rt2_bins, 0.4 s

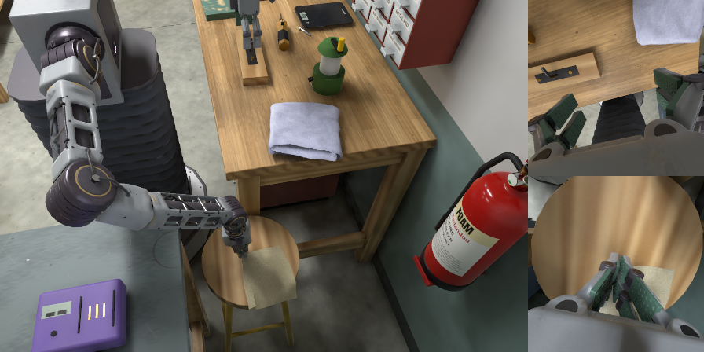R 386 -533 674, 10 3 -99, 99 -12 10, 3. L 500 -89 1140, 0 0 -100, 0 -100 0, 112. Camera 329 -1107 1798, 13 60 -79, 98 -21 1

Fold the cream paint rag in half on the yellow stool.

0 99 152 122 115 140 155 242 128 128 128 128 128 128 0
